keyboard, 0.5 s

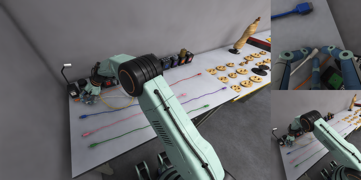R -316 568 413, -52 82 -24, -73 -29 62, 25, tips 0 -19 147, 20 11 147, -16 10 147. Base. Camera 593, 0 75 67, 100 0 0

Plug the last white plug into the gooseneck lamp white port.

> d1 f4
